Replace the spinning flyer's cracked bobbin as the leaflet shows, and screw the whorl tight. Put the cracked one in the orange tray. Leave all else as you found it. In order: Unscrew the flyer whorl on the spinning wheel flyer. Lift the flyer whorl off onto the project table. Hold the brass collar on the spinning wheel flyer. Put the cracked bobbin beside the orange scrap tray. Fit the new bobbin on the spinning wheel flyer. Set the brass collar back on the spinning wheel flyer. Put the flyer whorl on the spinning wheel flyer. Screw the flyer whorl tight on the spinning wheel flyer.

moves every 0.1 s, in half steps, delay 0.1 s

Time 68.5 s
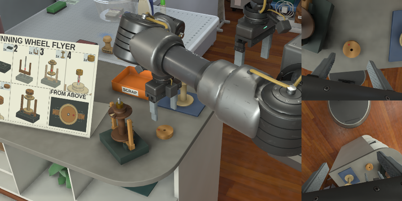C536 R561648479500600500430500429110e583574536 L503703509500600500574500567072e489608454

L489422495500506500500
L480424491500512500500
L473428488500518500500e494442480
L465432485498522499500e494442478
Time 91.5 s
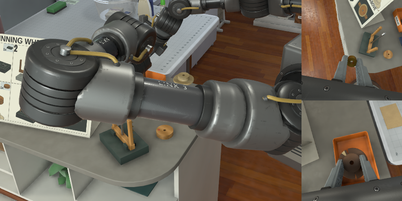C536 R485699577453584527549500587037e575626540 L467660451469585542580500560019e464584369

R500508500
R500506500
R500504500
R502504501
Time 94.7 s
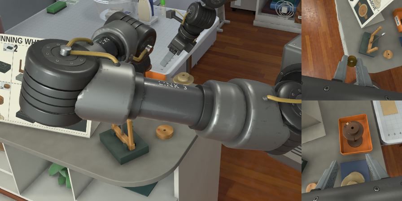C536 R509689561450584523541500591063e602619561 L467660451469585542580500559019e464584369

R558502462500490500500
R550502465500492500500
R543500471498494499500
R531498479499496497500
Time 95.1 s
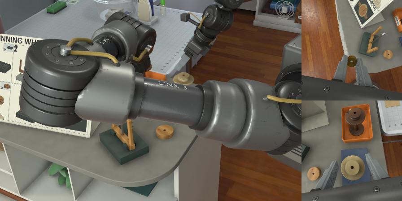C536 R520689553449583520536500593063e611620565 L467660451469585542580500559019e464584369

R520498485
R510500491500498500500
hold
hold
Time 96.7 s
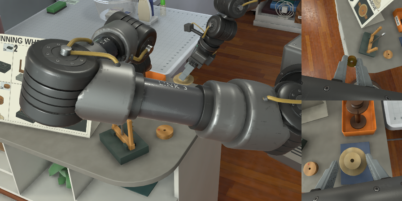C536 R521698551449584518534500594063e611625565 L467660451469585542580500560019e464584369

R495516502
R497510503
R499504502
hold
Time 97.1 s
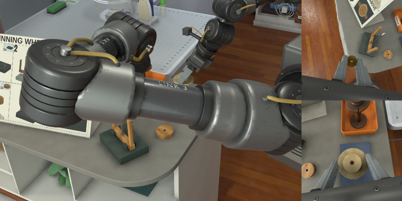C536 R520700551449584518534500594063e611627564 L467660451469585542580500560019e464584369

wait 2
R500500500500500500460
R501500498500500500460
R501502498500500500460
R502500501500500500460
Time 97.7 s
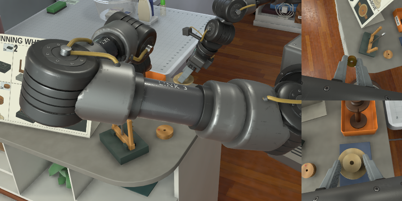C536 R521700551449584518534500594043e611627564 L467660451469585542580500560019e464584369

R502500501500500500461
hold
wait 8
R500494500
R500486500
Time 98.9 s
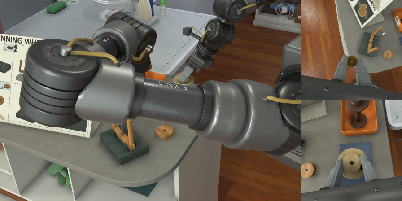C536 R521700551449584518534500594039e611627564 L467660451469585542580500560019e464584369

R498472499
R497462497
R492450492500498500500
R487446485500496500500
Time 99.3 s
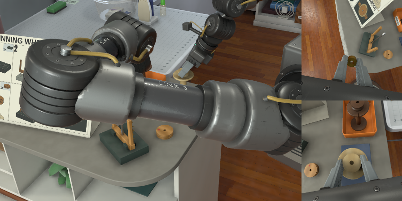C536 R520694551448584518534500594039e611624565 L467660451469585542580500560019e464584369

R476440474500492500500
R470440463500488500500
R463440455501486498500
R461440455500486500500
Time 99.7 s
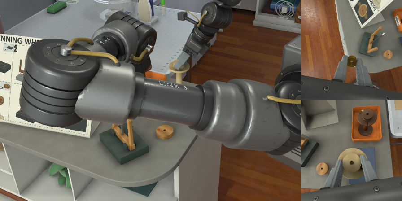C536 R516683546447584515528500596039e607617563 L467660451469585542580500560019e464584369

R460442452500486500500
R460440452500486500500
R460440452500486500500
R461440455500486500500e462452472
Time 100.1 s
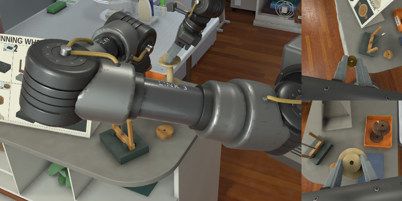C536 R506670535446584509517500599039e597608558 L467660451469585542580500560019e464584369

R461440455500484500500
R461438455500484500500
R460440452500486500500
R459444454499486502500
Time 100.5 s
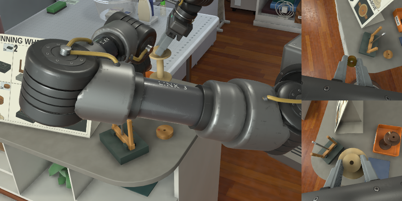C536 R500659527446584504508500600039e591601553 L467660451469585542580500560019e464584369

R457450453499486502500
R455460452500486500500
R451472448500488500500
R446486444500488500500
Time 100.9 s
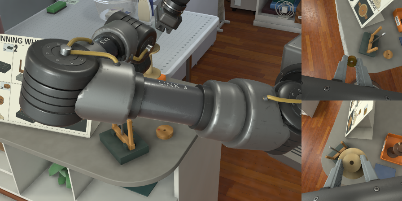C536 R489650516446584498497500600039e581594544 L467660451469585542580500560019e464584369

R445494441501488503500
R445498437501486503500
R444498438499488502500
R446498439500488500500
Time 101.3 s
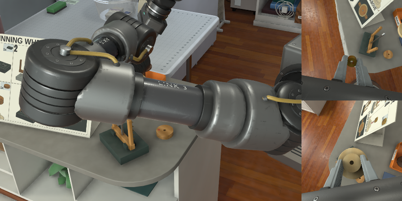C536 R480649505446584494489500599039e574593536 L467660451469585542580500560019e464584369

R453500447500490500500
R462504457502490501500
R476508474
R489510486
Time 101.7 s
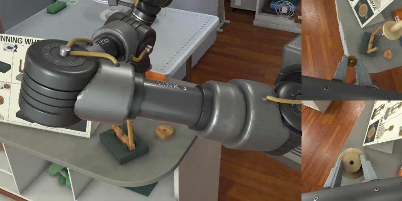C536 R470650496446584491482500598039e565593525 L467660450469585542580500560019e464584369

R497512497
R500510500
R500508500
hold
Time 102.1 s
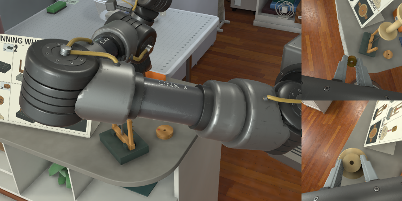C536 R469652495446584491482500598039e564595523 L467660451469585542580500560019e464584369

hold
R502500501
hold
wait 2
R501502498498500499500
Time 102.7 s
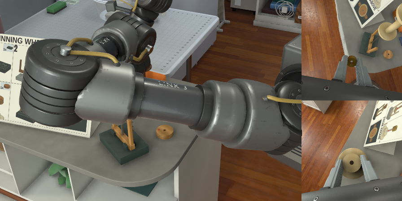C536 R469652495446584491482500598039e564595523 L467660451469585542580500560019e464584369

R501504498
R500506500
R502506501
R502506501
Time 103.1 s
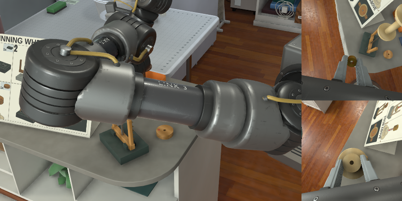C536 R469653495447584490482501598039e564596523 L467660451469585542580500560019e464584369

R502506501
hold
hold
hold
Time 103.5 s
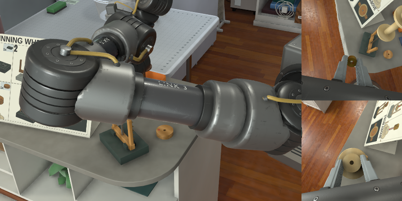C536 R470654495447584490482501598039e564596523 L467660451469585542580500560019e464584369

R500500500
hold
R501502498
R501504498
R500506500
R500504500
R500504500
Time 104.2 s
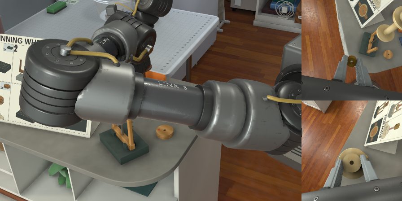C536 R469655494447584490482501598039e564597523 L467660451469585542580500560019e464584369

hold
R500504500
R500504500
R500504500
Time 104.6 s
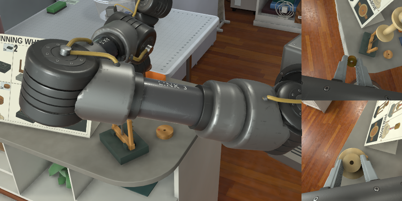C536 R469656494447584490482500598039e564598523 L467660451469585542580500560019e464584369

R500504500
hold
hold
hold
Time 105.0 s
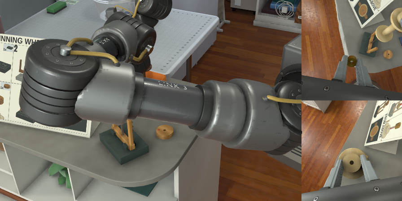C536 R469657495447584490482500598039e563598523 L467660451469585542580500560019e464584369

R503502499
R503506499
R502510501
R502514501
R502520501
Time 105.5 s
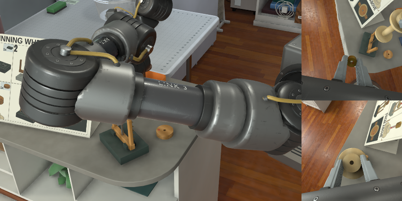C536 R469658494446584490482500598039e563599524 L467660451469585542580500560019e464584369

R502524501
R502524501
R500524500
R500526500
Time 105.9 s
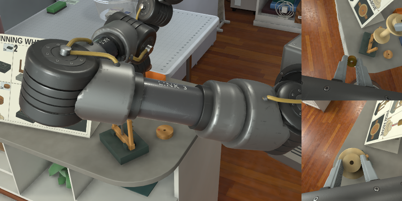C536 R470663495446584490482500598039e563602525 L467660451469585542580500560019e464584369

R500526500
R502524501
R502524501
R500524500
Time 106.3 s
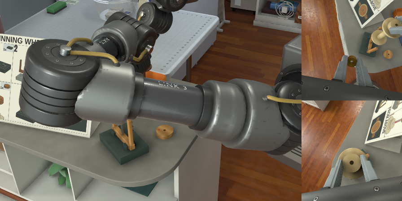C536 R469668494447584490482500598039e563605525 L467660451469585542580500560019e464584369

R501526498
R501526498
R502526501
R500524500
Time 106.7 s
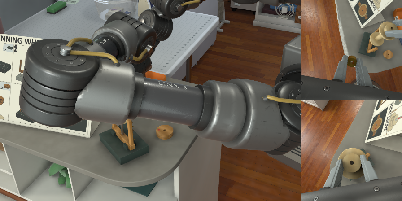C536 R470673494447584490482500598039e563609525 L467660451469585542580500560019e464584369

R500522500
R500524500
R502524501
R502526501
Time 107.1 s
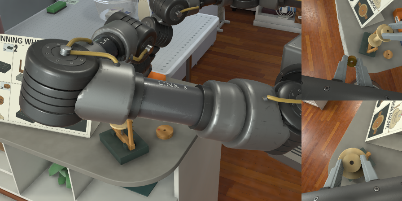C536 R469678494447584490482501598039e563612525 L467660451469585542580500560019e464584369

R500524500
R500526500
R501524498
R503524499
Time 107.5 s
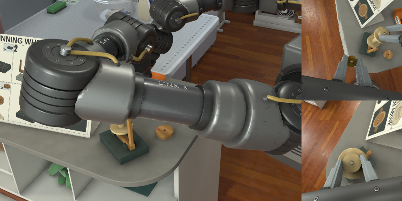C536 R469684494447584490482501598039e562616525 L467660451469585542580500560019e464584369

R503520499
R500516500
R500512500
R500508500
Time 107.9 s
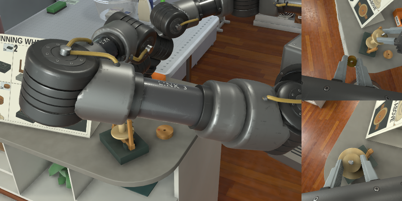C536 R470688494446584490482500598039e562618525 L467660451469585542580500560019e464584369

R502508501
hold
R500504500
R500502500
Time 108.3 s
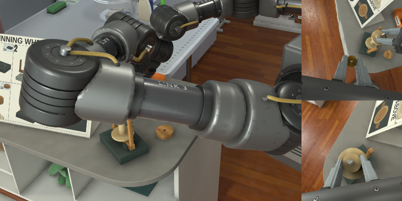C536 R470689494447584490482501598039e562619525 L467660451469585542580500560019e464584369

hold
hold
R500500500500500500527
hold
hold
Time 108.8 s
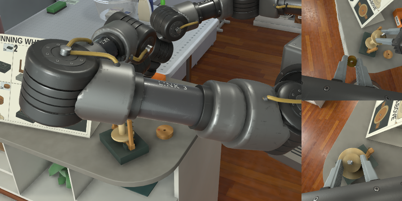C536 R469690494446584490482500598039e562619525 L467660451469585542580500560019e464584369

hold
hold
hold
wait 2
R504496500
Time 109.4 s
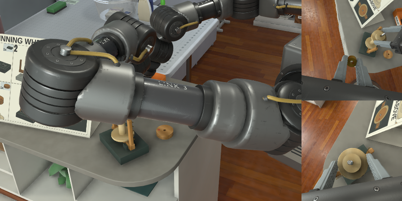C536 R469690494446584490482500598066e562619525 L467660451469585542580500560019e464584369

R506490501
R512482503
R515474505
R520466504
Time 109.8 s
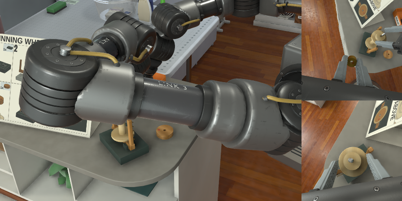C536 R471687495446584490482500598066e563618526 L467660451469585542580500560019e464584369

R523460503
R524460504
R527460508
R538466517500502500500 L501502507498502499500
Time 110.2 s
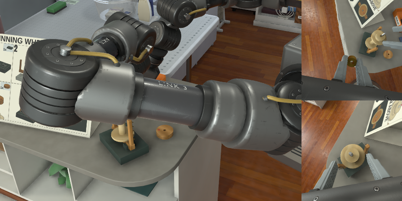C536 R475680495446584490482500598066e566614531 L467660451469585542580500560019e464584369

R552470527500506500500 L502504516495506498500
R566476538500510500500 L504508530491510496500
R575480544500512500500 L505510544487512494500
R579480550501512498500 L506512555482514492500
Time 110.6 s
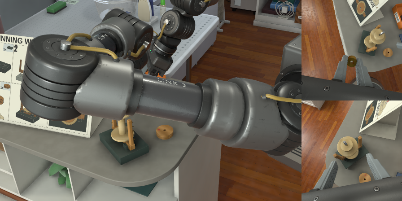C536 R486674501445584493487500599066e573610539 L467661454473588539583501556019e463584372

R581480550501512498500 L505514563478518490500
R581480550498514499500 L506516566478520490500
R581482550498514499500e566480548 L506518566478520490500e511490594
R581482550500514500500 L506516566478518490500
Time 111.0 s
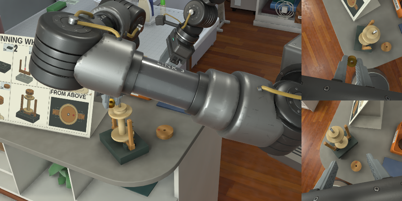C536 R502670511445583498496500600066e585607550 L468664467483594529589503545019e464582389

R581482550501512498500 L506516566478518490500
R581482550501512498500 L506516566478520490500
R581482550499512497500 L505516563478520490500
R581482550498514499500 L505516563478520490500
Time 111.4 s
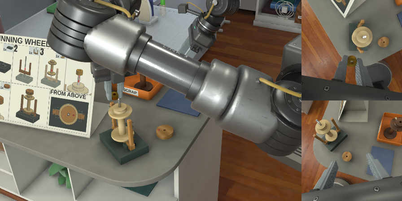C536 R518666521445584503505500600066e599603559 L469668480493599515595502532019e467581409

R581480550500514500500 L506516561480518491500
R581482550501514498500 L505516553483516495500
R579482550501512498500e582480523 L503518538488512497500
R579480550500512500500e590470518 L500520524495506498500
